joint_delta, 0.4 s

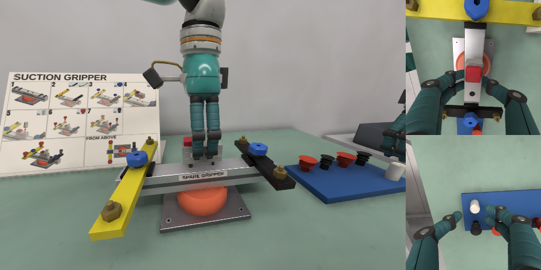R joints 54 123 -76 110 111 -58 -78, 254 -570 88, 0 0 -100, 25 97 0, 40, tips 0 -29 146, 12 28 147, -12 28 147. L joints 101 13 -73 77 -89 90 70, 404 -129 122, 0 0 -100, 97 -25 0, 22, tips 0 19 145, 12 -20 146, -12 -20 146. Torso joints 482. Base. Head -24 20. Camera 193 -38 228, 86 -38 -34, -41 -91 0

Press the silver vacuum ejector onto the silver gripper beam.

R500500500500500500500499t500500500i500500500m500500500 L496496496498496496501485t500476488i500520492m500520492 B500500500
